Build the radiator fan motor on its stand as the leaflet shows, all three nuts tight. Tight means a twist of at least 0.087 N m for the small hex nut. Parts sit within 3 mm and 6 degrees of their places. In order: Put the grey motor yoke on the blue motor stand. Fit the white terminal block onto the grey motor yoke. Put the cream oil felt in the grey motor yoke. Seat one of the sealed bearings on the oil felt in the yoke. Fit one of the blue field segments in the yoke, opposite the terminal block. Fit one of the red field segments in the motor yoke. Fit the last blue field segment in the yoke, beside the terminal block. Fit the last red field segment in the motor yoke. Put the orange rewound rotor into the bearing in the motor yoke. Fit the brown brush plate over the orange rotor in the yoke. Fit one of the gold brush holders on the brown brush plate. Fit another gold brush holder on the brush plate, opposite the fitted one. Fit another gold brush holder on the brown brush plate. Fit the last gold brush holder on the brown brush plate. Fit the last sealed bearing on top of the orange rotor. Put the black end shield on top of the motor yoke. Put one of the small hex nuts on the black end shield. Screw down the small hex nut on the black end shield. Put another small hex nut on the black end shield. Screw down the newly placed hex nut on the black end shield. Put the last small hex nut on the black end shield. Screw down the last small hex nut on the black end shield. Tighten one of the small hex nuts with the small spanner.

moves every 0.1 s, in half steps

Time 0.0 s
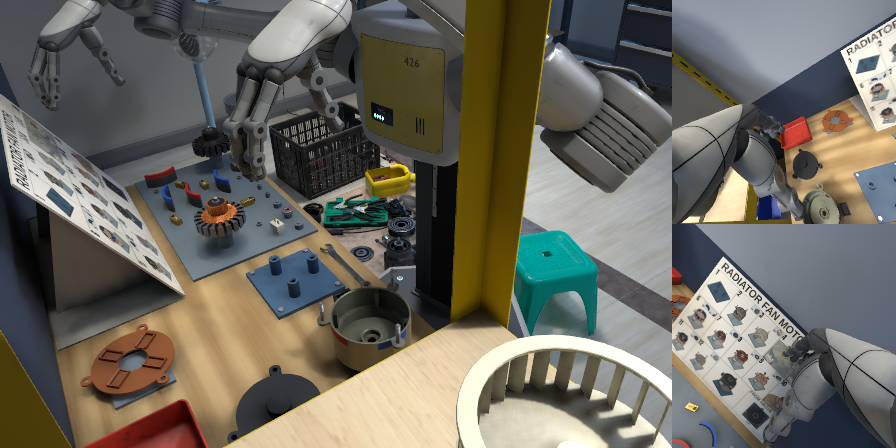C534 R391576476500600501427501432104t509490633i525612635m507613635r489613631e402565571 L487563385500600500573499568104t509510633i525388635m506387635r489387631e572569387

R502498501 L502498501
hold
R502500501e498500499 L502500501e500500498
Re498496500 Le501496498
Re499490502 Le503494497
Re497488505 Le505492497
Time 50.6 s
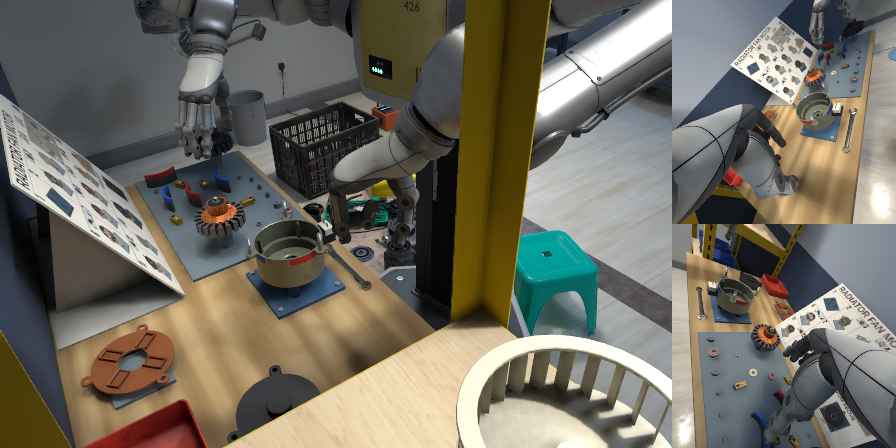C534 R441604483500600501470501404104t509490633i525612635m507613635r489613631e400567580 L507598387500600500598500480031t513482634i516417635m507453580r489456571e611526400

hold
L503496503500500500500
hold
L500498502
Rm500499500
Ri498500500m499487501r500493501
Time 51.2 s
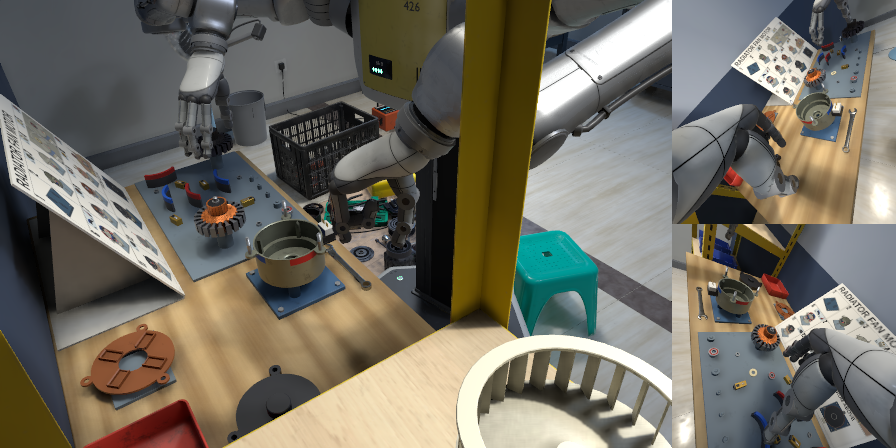C534 R441604483500600501470501404104t509490633i525612635m507612635r489613631e400567580 L507598387500600500598500480031t513482634i516417635m507453580r489456571e611526400

Ri495500500m498454486r499465497
Ri493500499m499443464r500435471
Ri494500499m501453451r500442448
Rm502479463r503469446
Rm501494483r501495472
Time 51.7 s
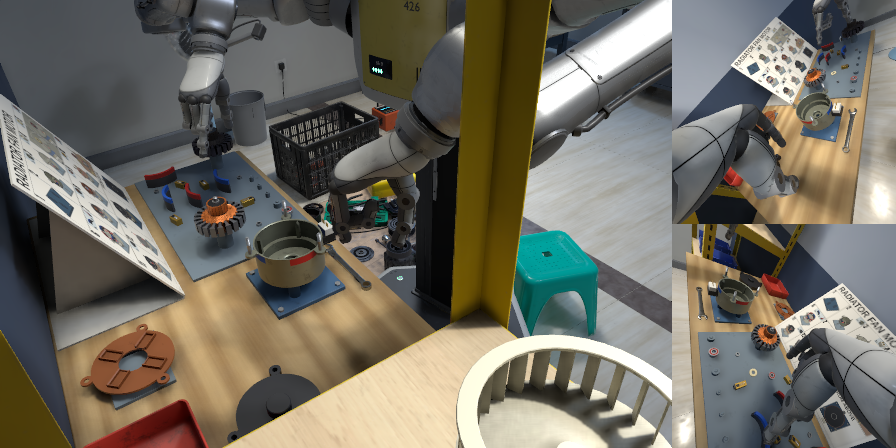C534 R441604483500600501470501405074t509490633i517612634m506548586r489543578e400567580 L507598387500600500598500480031t513482634i516417635m507453580r489456571e611526400

Rm501498492r501499492
Rm500499495r500500496
Rm500500496
hold
Rt500502501i499498501
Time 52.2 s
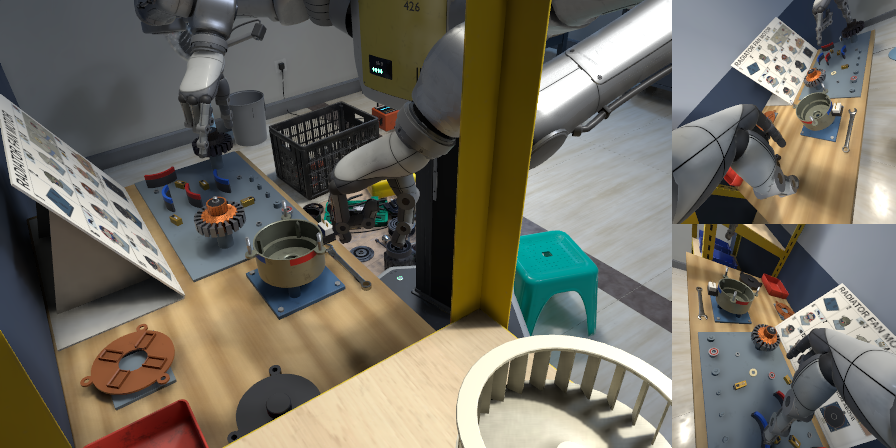C534 R441604483500600501470501404074t509490633i517612634m507547580r489544572e400567580 L507598387500600500598500480031t513482634i516417635m507453580r489456571e611526400

R503508495500502500500t501506501i500491502
R505522486500504500500t501509501i499487502
R507534478500508500500t502510500i500486500
R508538473500510500500t501507500i500490498
R509542469500510500500i500491495
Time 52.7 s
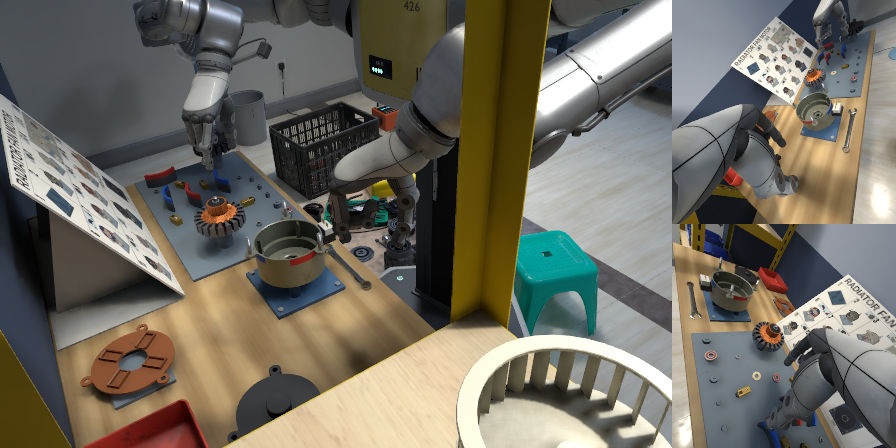C534 R442612477500600501464501407053t511502635i516594635m507547580r489544572e400572573 L507598387500600500598500480031t513482634i516417635m507453580r489456571e611526400

R506544467498510500500t501502499i500491493
R506544467498510500500t501506499i500491490
R507542469499510502500t502509496i501491492
R505540472500510502500t503510493i501491496
R506536476500508500500t502510490i500496499
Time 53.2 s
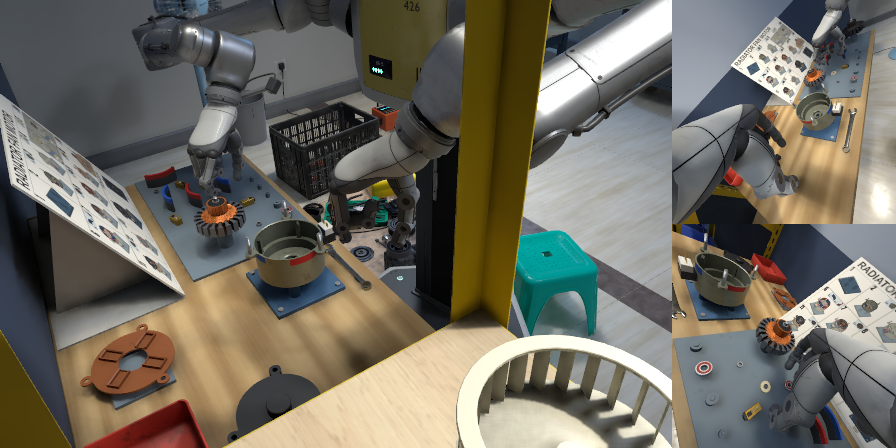C534 R444625468500600502456501410034t513513629i517579624m507547580r489544572e401581562 L507598387500600500598500480031t513482634i516417635m507453580r489456571e611526400

R504524484t502510492i500496500
R501510496498502500500t502510495i500496500
Rt501508498
R501498504t499499502i500499500
Rt499501501i501493498m500500499r500500498
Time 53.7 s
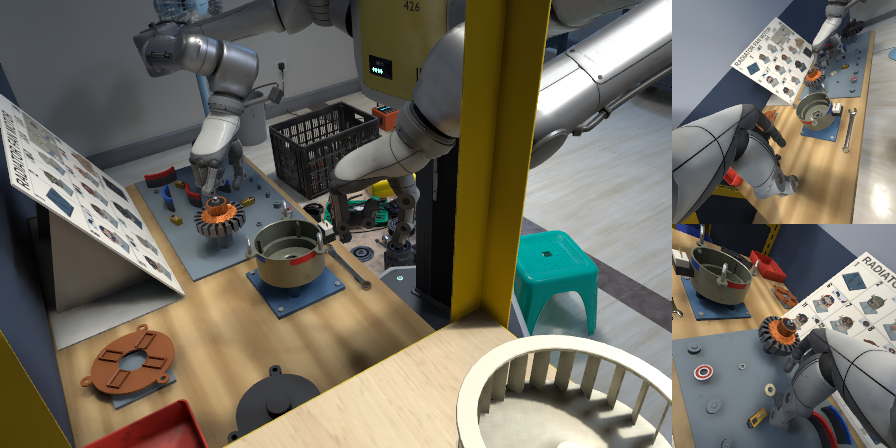C534 R444627467500600501455501411023t515522624i517575624m507547580r489544572e402583559 L507598387500600500598500480031t513482634i516417635m507453580r489456571e611526400

Rt499496499i500499500m500500501r500500499
Rt500501498i500501500m500500501
Rt500502499m500500501r500500501
Rt500502500i500500499
Rt500509498i501492497m500500498r500500499
Rt500502500i500500501m500500499r500499500
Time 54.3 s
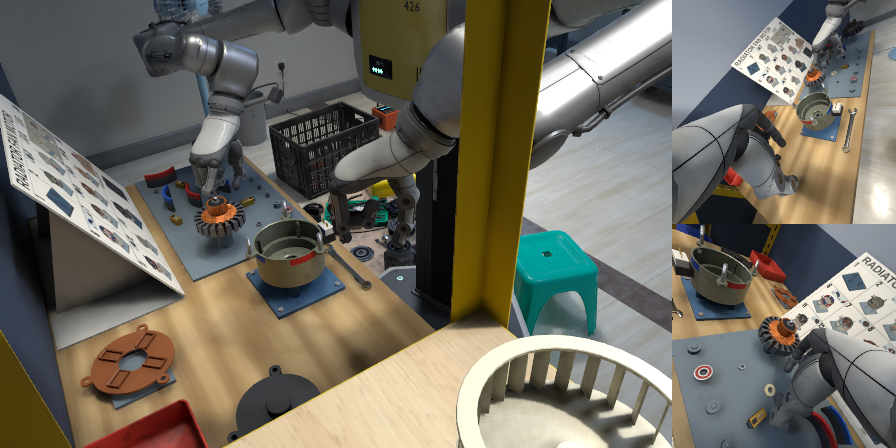C534 R444627467500600501455501411019t515525622i518573622m507547580r489544571e402583559 L507598387500600500598500480031t513482634i516417635m507453580r489456571e611526400

Rt500502500i500500501
Ri499504502m500500501r500500501
hold
hold
R499500502500508500500i500501500
R499500502500516500500
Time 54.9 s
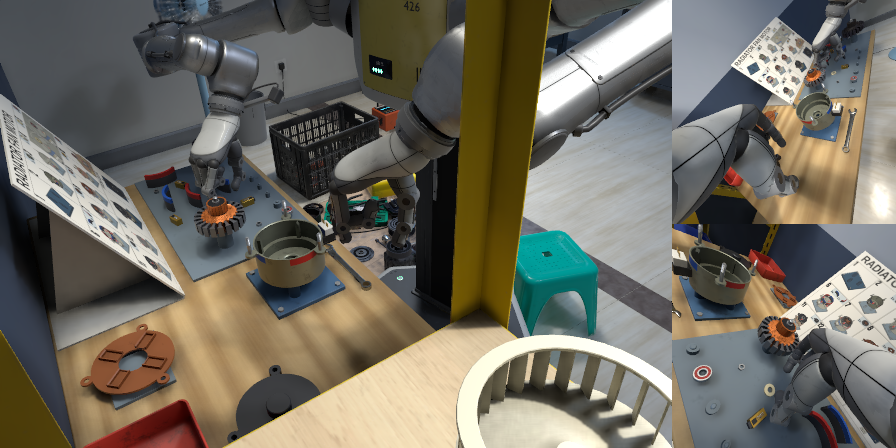C534 R444627467500600501452501412018t516526622i517574624m507547580r489543571e402583559 L507598387500600500598500480031t513482634i516417635m507453580r489456571e611526400

R500500502500520500500
R500502500500522500500
R500504500500524502500
R500506502500526502500
R500506502498528500500
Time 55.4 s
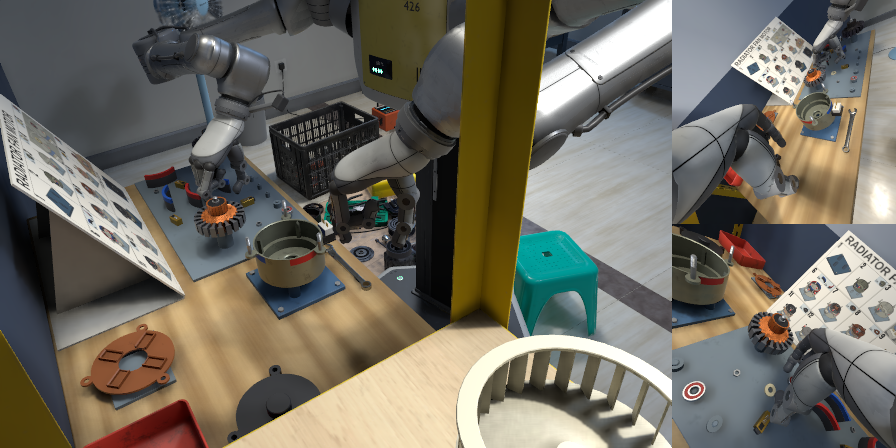C534 R444628467500600501435501424019t516526622i517575624m507547580r489543571e403585553 L507598387500600500598500480031t513482634i516417635m507453580r489456571e611526400

R500506502500530500500
R500510502500528502500e508504467
R500512502500528502500e504490466
R500512502500526500500e502480468
R500512502500522500500e501478473
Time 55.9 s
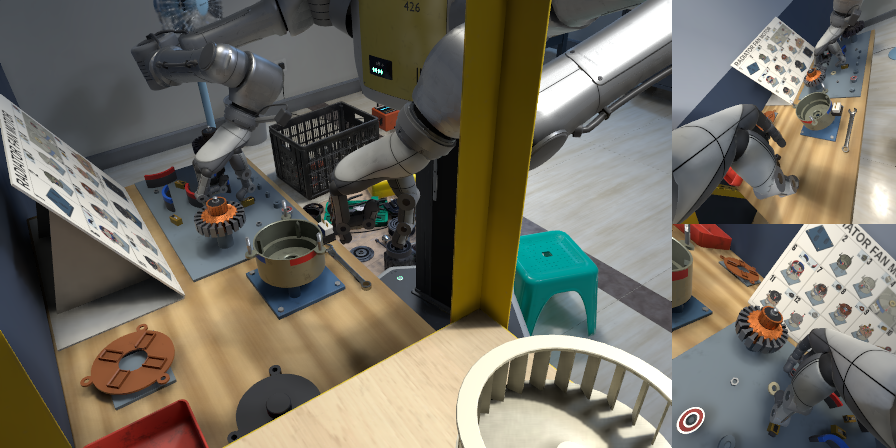C534 R443632466500600500417501445019t516526622i517575624m507547580r489543571e405585545 L507598387500600500598500480031t513482634i516417635m507453580r489456571e611526400

R499514502500516502500e501484479
R499516502500510502500e502492485
R500516502500506500500e502494491
R500514502500504500500e500494494
R500508502e501496496
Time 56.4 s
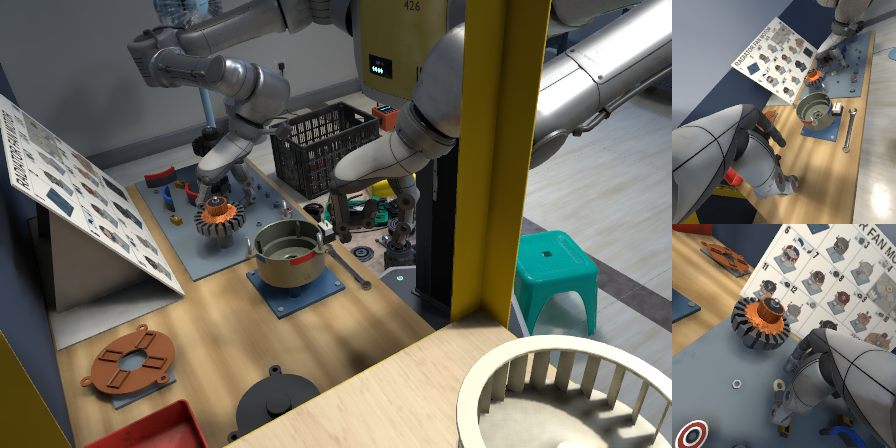C534 R443636466500600501412500453019t516526622i517575624m507547580r489543571e405582541 L507598387500600500598500480031t513482634i516417635m507453580r489456571e611526400

R500502502
hold
hold
hold
R501498504500500498500
R502500508
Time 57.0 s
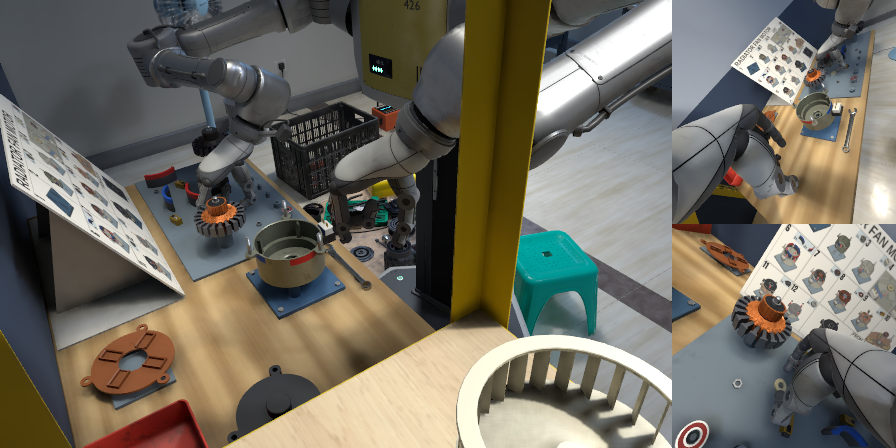C534 R443637466500600501412500453019t516526622i517575624m507547580r489543571e405581541 L507598387500600500598500480031t513482634i516417635m507453580r489456571e611525400

hold
R501500506
R501500504
R500502502
hold
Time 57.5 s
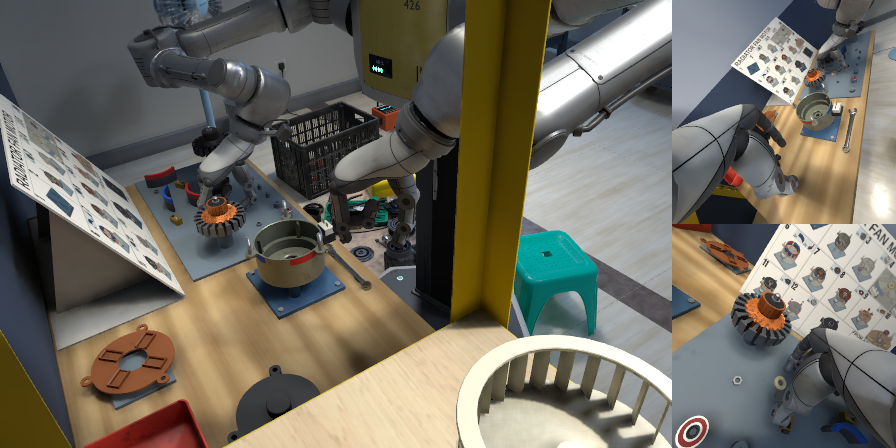C534 R443637467500600501412501453019t516526622i517575624m507547580r489543571e405582542 L507598387500600500598500480031t513482634i516417635m507453580r489456571e611525400

R500500502
R500500502
R500502502
hold
R501500504
R501500504
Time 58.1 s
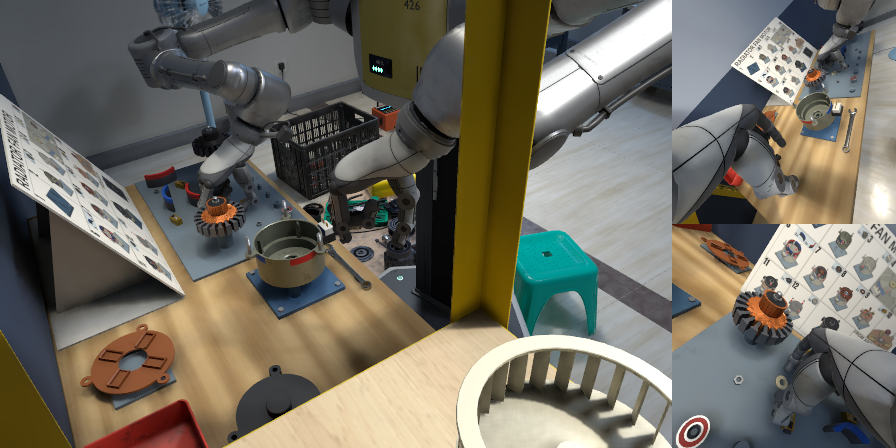C534 R444638467500600501412501453019t516526622i517575624m507547580r489543571e405582541 L507598387500600500598500480031t513482634i516417635m507453580r489456571e611525400

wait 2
Rt500503500i500496500
Rt501505500i501495500
hold
R500500502t501505500i501495500
Rt501505500i500495500
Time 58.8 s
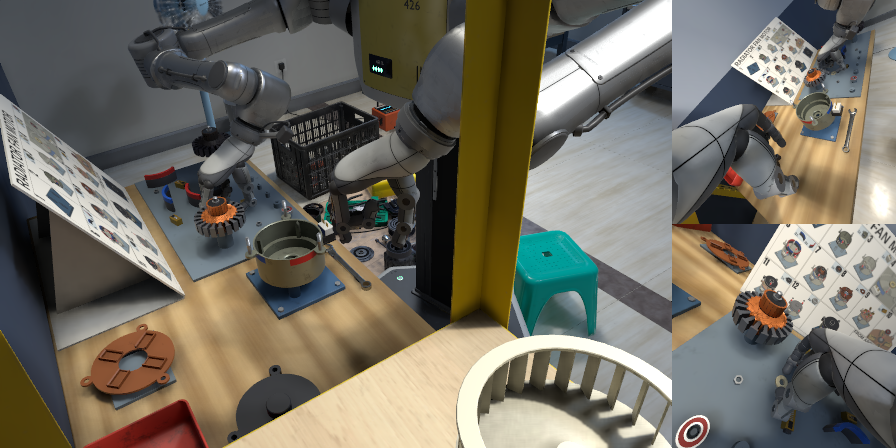C534 R443638467500600501412501453010t517532622i518569623m507547580r489543571e405582542 L507598387500600500598500480031t513482634i516417635m507453580r489456571e611525400

Rt501505500i500495500
Rt501505500i500495500
Rt501505500i501495500
Rt500501500i500499500
Rt500504498i500497498m500500498r500500498
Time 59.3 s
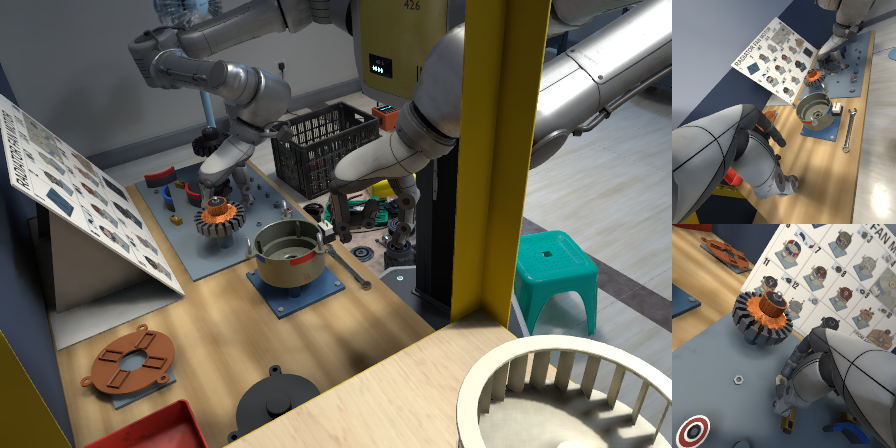C534 R444638467500600501412501453004t517536623i519566624m507547580r489543571e405582541 L507598387500600500598500480031t513482634i516417635m507453580r489456571e611525400

Rt500504498i500496498m500500496r500500497
Rt501506498i501495498r500500497
Rm500500497r500500497
Rm500500497r500500497
R500502502m500500497r500500497
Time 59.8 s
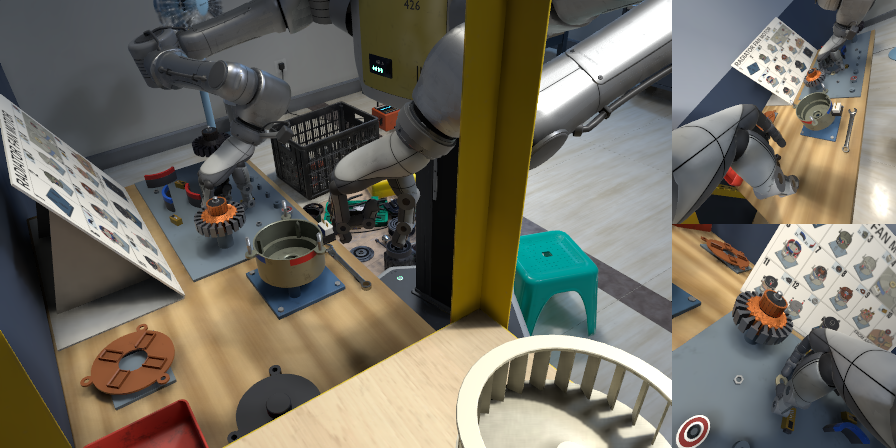C534 R444638467500600501412501453004t517536622i519565623m507547574r489544566e405582541 L507598387500600500598500480031t513482634i516417635m507453580r489456571e611525400

hold
R500500502m500500497r500501497
hold
hold
Rm500501498r500501498
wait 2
R499494502
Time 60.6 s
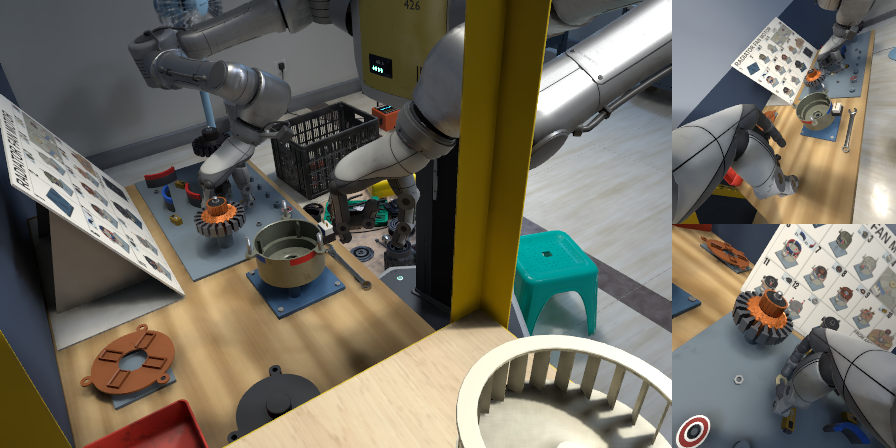C534 R444638467500600501412501453005t517536622i519565623m507548570r489545562e405582541 L507598387500600500598500480031t513482634i516417635m507453580r489456571e611525400

R499488502e495480497
R500484502e494468493
R501482504e497470495
R499482504
R499484502
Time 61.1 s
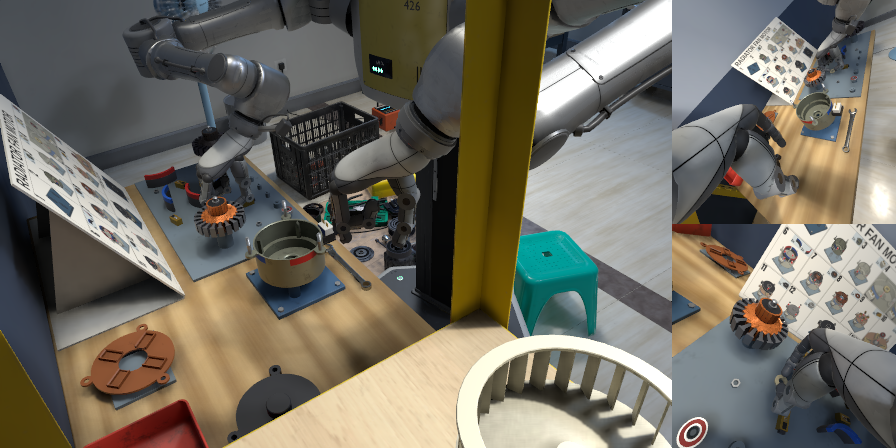C534 R443634467500600501412501453004t517537622i519566624m507548570r489545562e404576540 L507598387500600500598500480031t513482634i516417635m507453580r489456571e611526400

Rt500504499i500496499m500500501r500500501
R500496502t500503499m500500502r500500502
Rm500499503
Rr500499502
R501496504
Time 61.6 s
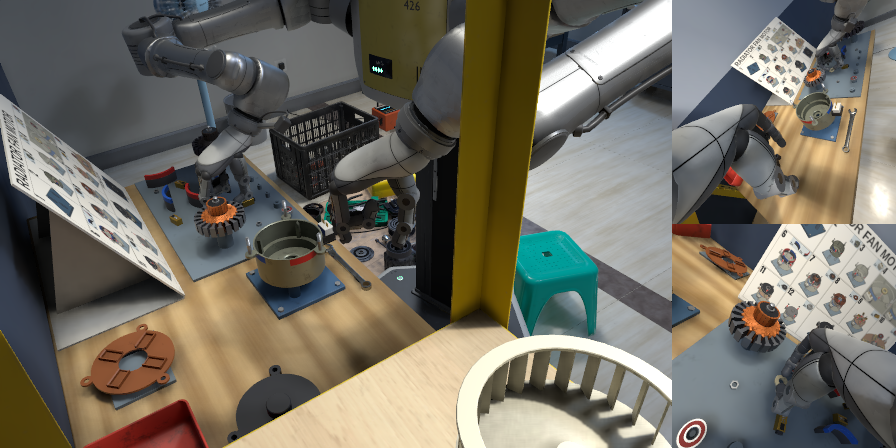C534 R443633467500600501412501453004t517536622i518565624m507547572r489545563e404575540 L507598387500600500598500480031t513482634i516417635m507453580r489456571e611526400

R503484503e499476494
R506470500e499454486
R510462500e500458485
R515458500502498500500e501468487
R514458499e503460487 Le493500498
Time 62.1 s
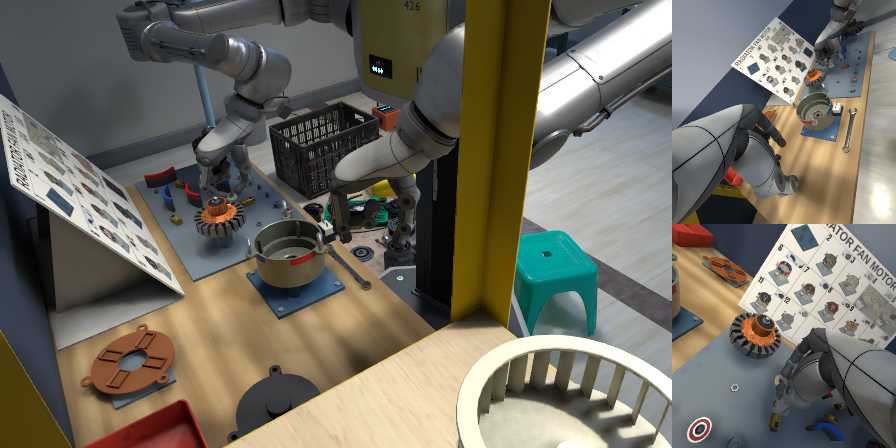C534 R446626467500600501412501453004t517536622i518565624m507547572r489544564e404566537 L507598387500600500598500480031t513482634i516417635m507453580r489456571e611526400

R514460497e504450484 Le493502498
R515460494e506454482
R516462492500498498500e510454481
R517468487e511454479
R516472484e513466476
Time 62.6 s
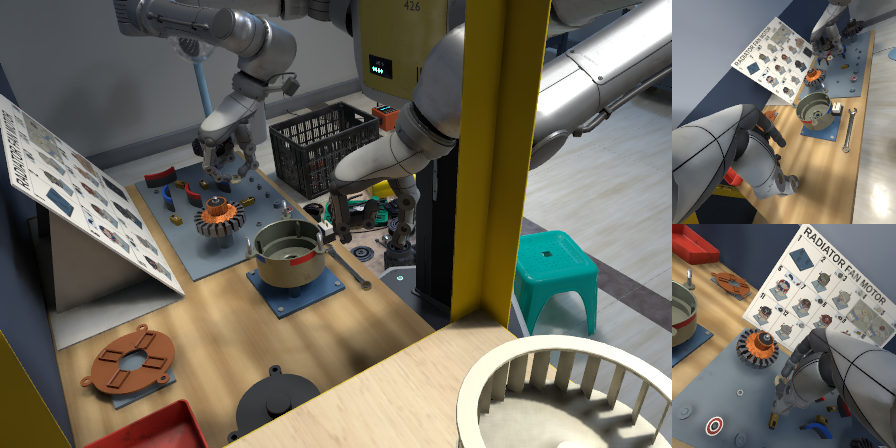C534 R450616464501600501412501452004t517536622i518565624m507547572r489544564e406553532 L507598387500600500598500480031t513482634i516417635m507453580r489456571e611526400

R521474478
R524476471
R527476467500498500500e524474457
R530478462e530462453
R531478459e530470453
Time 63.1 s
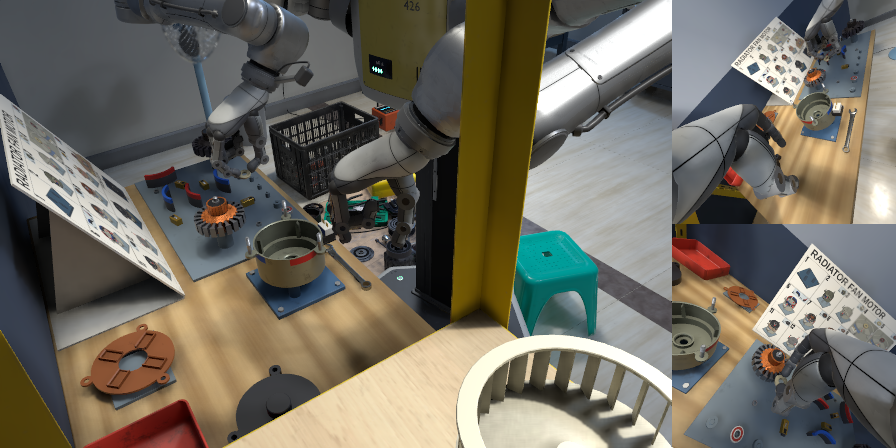C534 R457610455501600501413502451004t517536622i518565624m507547572r489544564e412546522 L507598387500600500598500480031t513482634i516417635m507453580r489456571e611526400

R531478457
R532482457
R532486457498498500500
R530488455
R530490455
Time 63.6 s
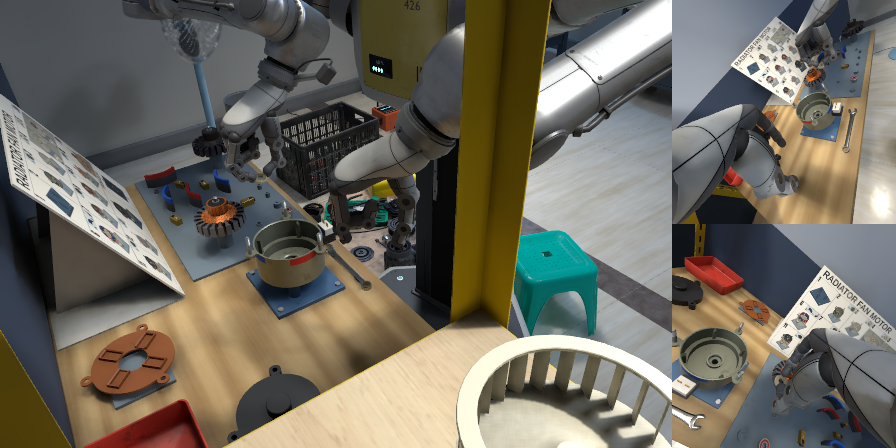C534 R465605442501600501413501451004t517536622i518565624m507547572r489544564e421542509 L507598387500600500598500480031t513482634i516417635m507453580r489456571e611525400

R528494454
R523498453
R519502452
R517504452498498500500i501496498m500500501
R516504455t500504499i501495498
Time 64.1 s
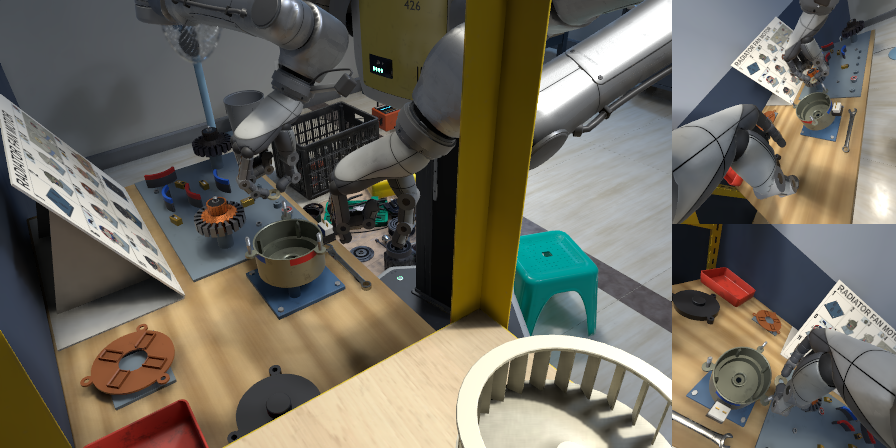C534 R472605428501600501413501450004t517536622i518565624m507547573r489544564e430543499 L507598387500600500598500480031t513482634i516417635m507453580r489456571e611525400

R515504459t500505499m500501499r500501499
R512506466i501494497m500501498
R510506475r500501498
R508512484t500505498m500500498
R508522490t500504499i500496499m500499500r499500500
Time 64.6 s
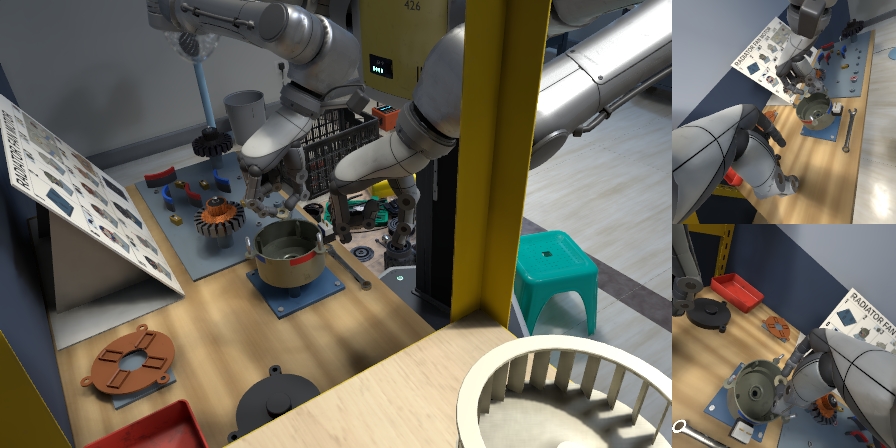C534 R475608419500600501413501450004t517536623i519565624m507548571r489546563e436545493 L507598387500600500598500480031t513482634i516417635m507453580r489456571e611525400

R506530492m500500501r500499501
R505532495m500500502r500499502
R502520500i501496498m500500502e503524495
hold
hold
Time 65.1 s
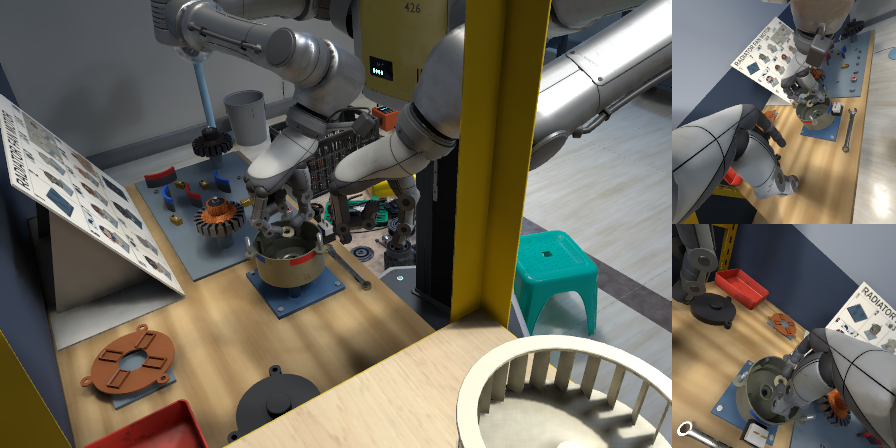C534 R476614417501600501414501450004t517536623i519565624m507547573r489545564e437550491 L507598387500600500598500480031t513482634i516417635m507453580r489456571e611526400

R501496504
hold
hold
hold
R499502502
R499508502
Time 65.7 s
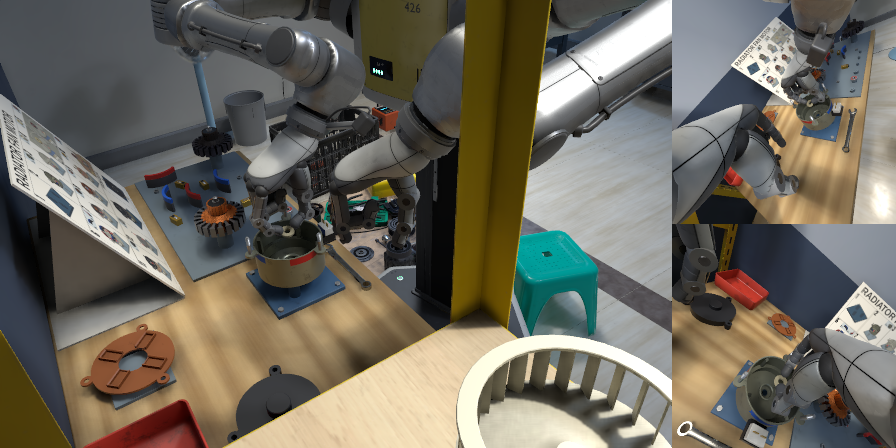C534 R476614417501600501414501450004t517536623i519565624m507547573r489545564e437550491 L507598387500600500598500480031t513482634i516417635m507453580r489456571e611526400

R501510504499500502500
R501510504
R500508502499500502500
R500508502
R501508504499500502500
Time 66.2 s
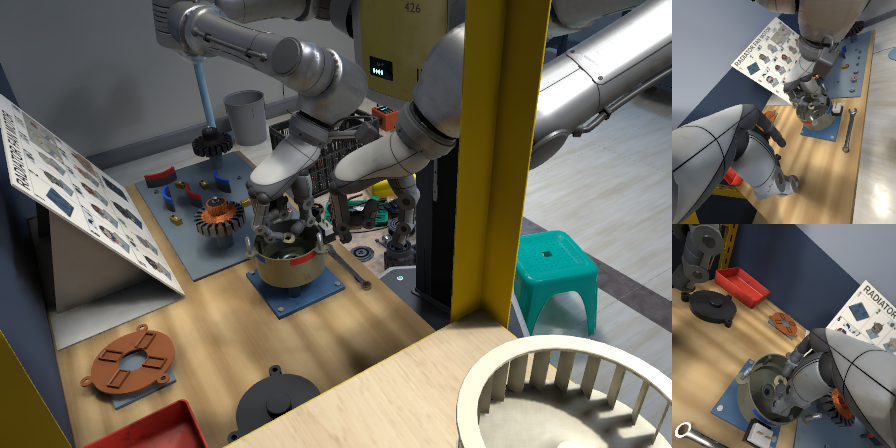C534 R476617417499600500414499450004t517536623i519565624m507547573r489545564e438551491 L507598387500600500598500480031t513482634i516417635m507453580r489456571e611526400

R499510504
R499510504
R501510504498498500500
R503510503
R501510504
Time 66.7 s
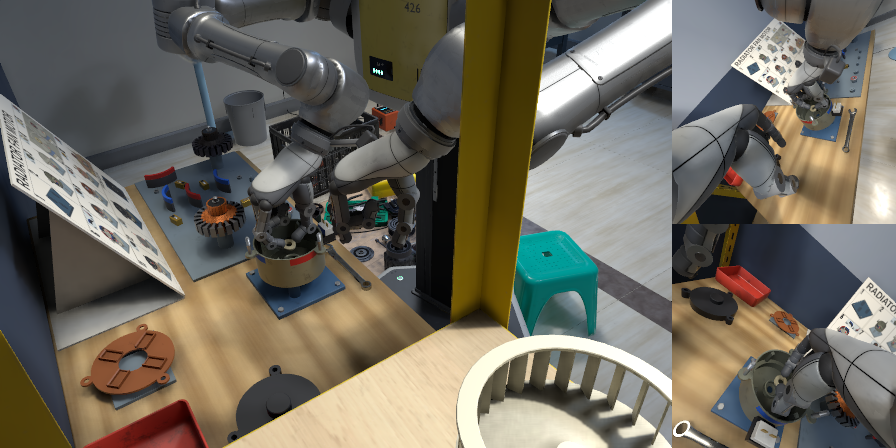C534 R476621417498600499414498449004t517536623i519565624m507547573r489545564e438553491 L507598387500600500598500480031t513482634i516417635m507453580r489456571e611526400

R500508502
R500508502
R501508504
R501510504
R499510502
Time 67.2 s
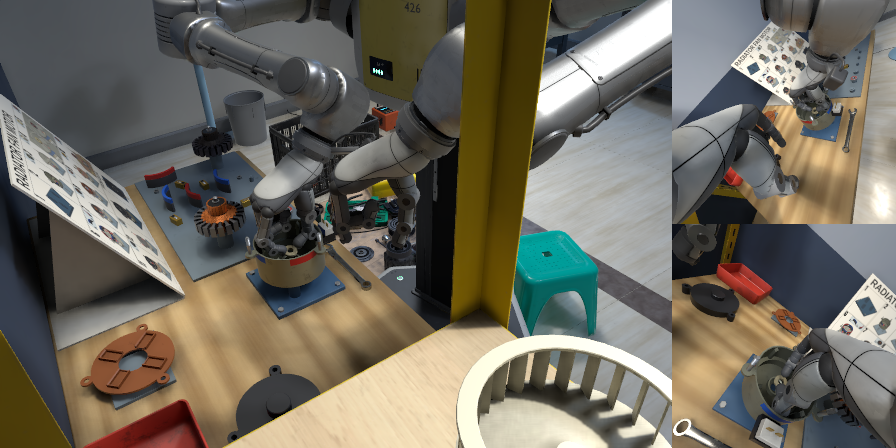C534 R476624417498600499414498449004t517536623i519565624m507547573r489545564e438554490 L507598387500600500598500480031t513482634i516417635m507453580r489456571e611526400

R499508502
hold
R500500502
hold
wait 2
R499500504
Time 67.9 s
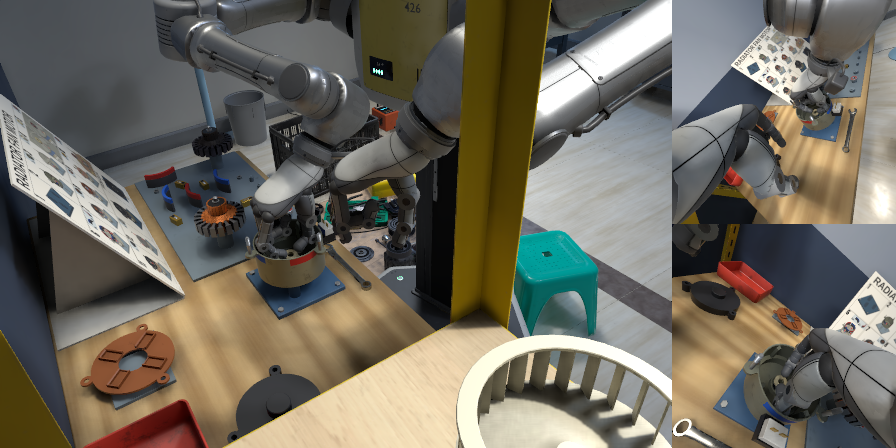C534 R476625417498600499414498449004t517536623i519565624m507547573r489545564e438555490 L507598387500600500598500480031t513482634i516417635m507453580r489456571e611526400

hold
R499500504t501504498i500497499r500500501
hold
R501500504
R501500504
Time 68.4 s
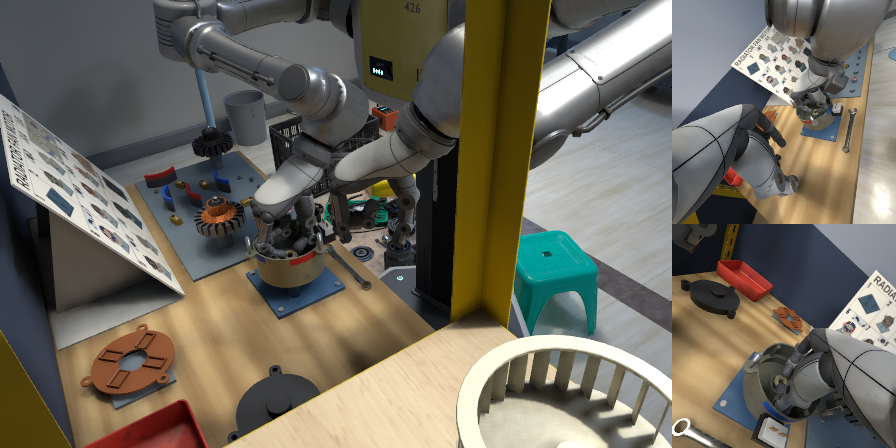C534 R476626417498600499414498449004t517537622i518565624m507547573r489545565e438555490 L507598387500600500598500480031t513482634i516417635m507453580r489456571e611526400

R501500504
hold
hold
Rt501503499i501497499
Rt500501500i500499500
Rt500499500i500501500
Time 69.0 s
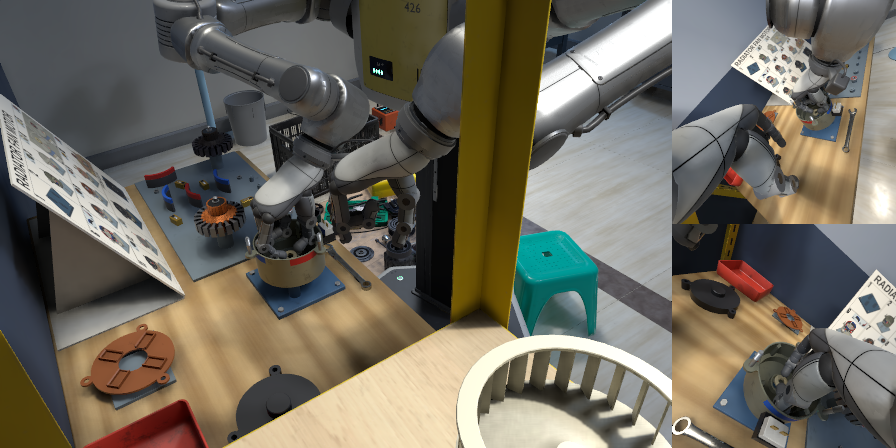C534 R476626417498600499414498449004t517537622i518566625m507547573r489545565e438556490 L507598387500600500598500480031t513482634i516417635m507453580r489456571e611526400

hold
Rt500498500i500502500
Rt500497500i500502500m500500502r500499502
Rm500500505r500499504
Ri500501499m500500506r500499505
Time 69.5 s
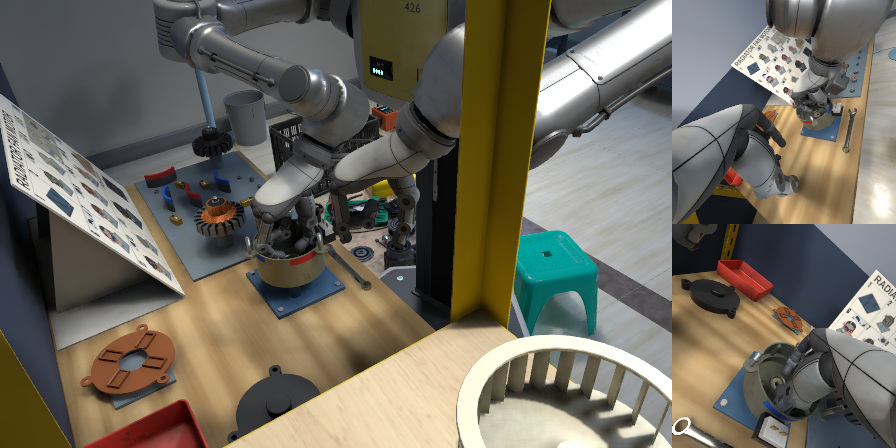C534 R476626417498600499414498449007t517535622i518568624m507547576r489544568e438556490 L507598387500600500598500480031t513482634i516417635m507453580r489456571e611526400

Rr500500503
hold
hold
Rt500498500
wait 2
R501486504
R501474504
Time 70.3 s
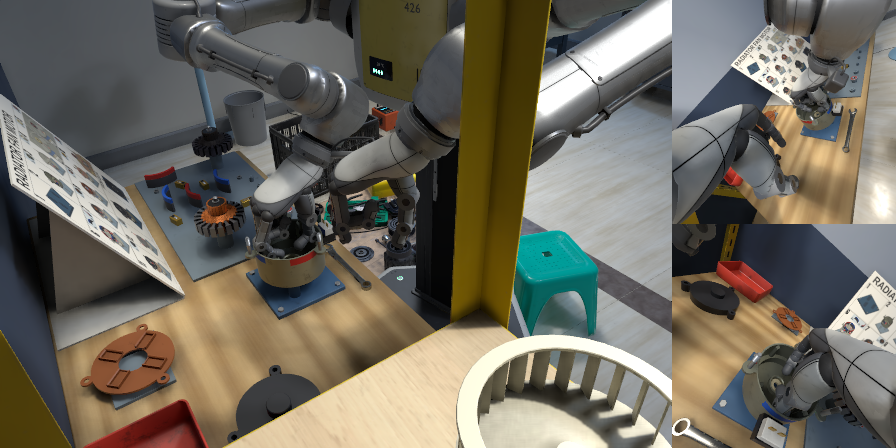C534 R476624417498600499414497449008t517534622i518568624m507547579r489544570e438555490 L507598387500600500598500480031t513482634i516417635m507453580r489456571e611526400

R500464502t500498500
R500460500502500500500t500497500
R500456500
R499454502501500498500t500500501
R497454503501500498500t500501500r500500501
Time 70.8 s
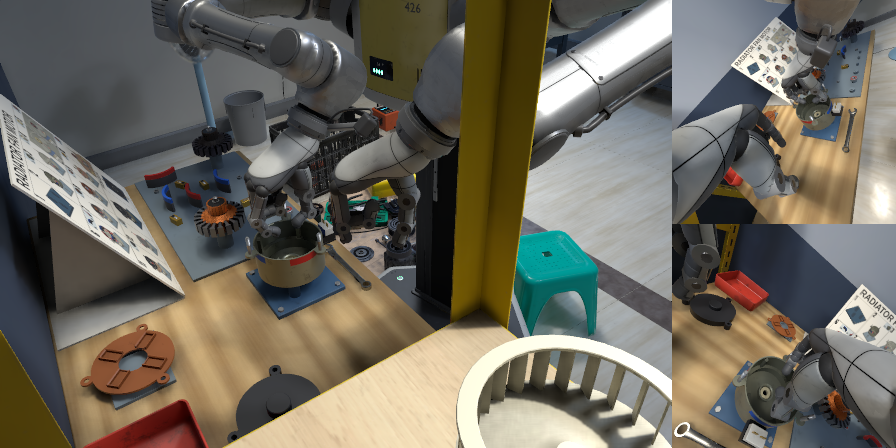C534 R476613417499600500414499449010t517532622i518568624m507547579r489544570e437548491 L507598387500600500598500480031t513482634i516417635m507453580r489456571e611526400

R495458505501500498500t500502500m500500501
R495466512501494498500
R495472520502490500500
R495476530500488500500e476496520
R493482537500490500500
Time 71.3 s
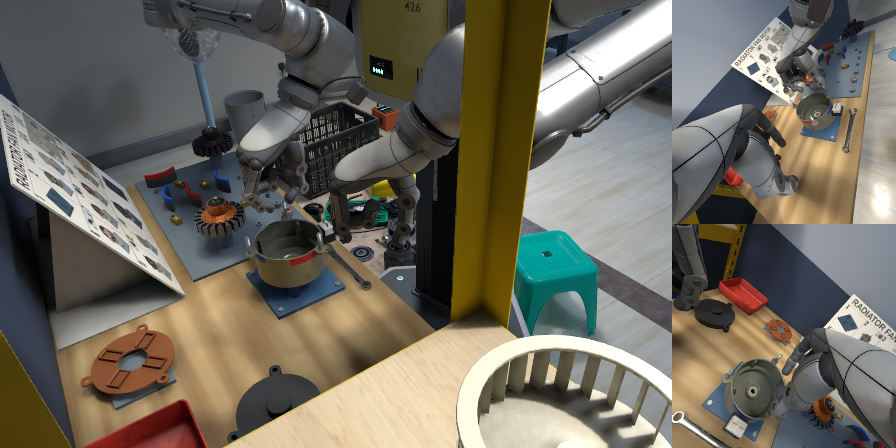C534 R474605422500600501418500443008t517533622i518568624m507547580r489544571e433544496 L507598387500600500598500480031t513482634i516417635m507453580r489456571e611526400

R491488539500490500500
R493492537500492500500
R496496524
hold
hold
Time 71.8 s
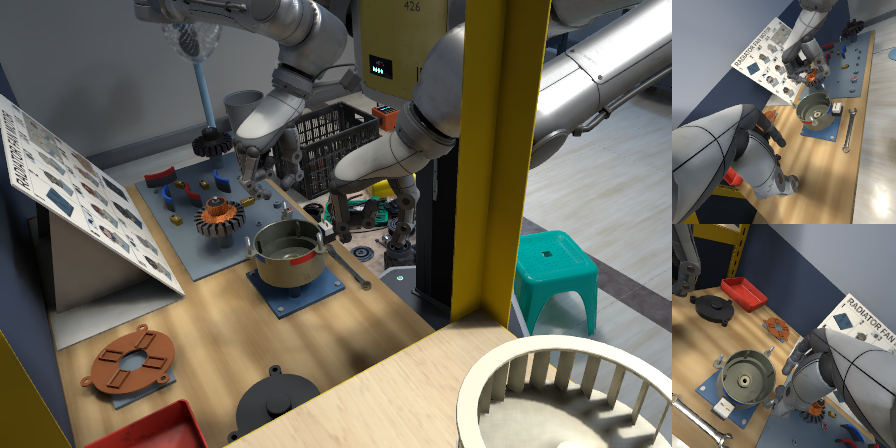C534 R473604428499600501421500439008t517533622i518568624m507547580r489544571e428543501 L507598387500600500598500480031t513482634i516417635m507453580r489456571e611526400

R500498502
hold
Rt499497504i499505505
Rt497485510i498519511
Rt494469512i498534511
Rt493464507i499536505
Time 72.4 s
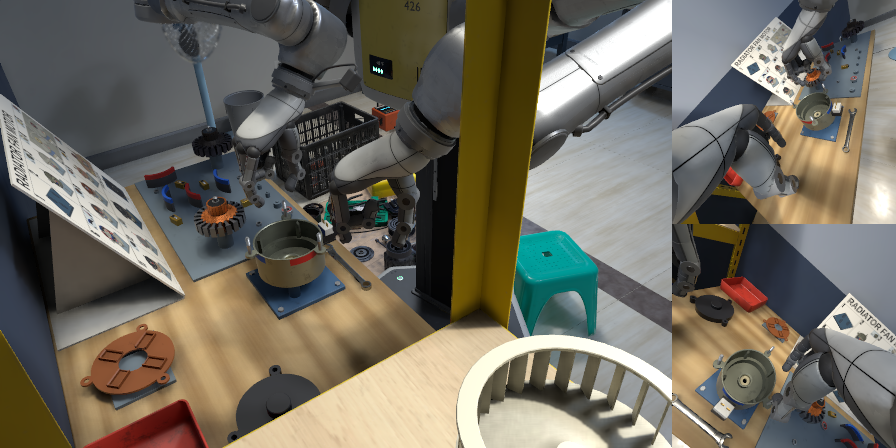C534 R473604427499600501421500439032t514519632i516588635m507547580r489544571e428543501 L507598387500600500598500480031t513482634i516417635m507453580r489456571e611526400

Rt495471501
hold
Ri500502499
hold
R500498506500498500500t500502500i500499500
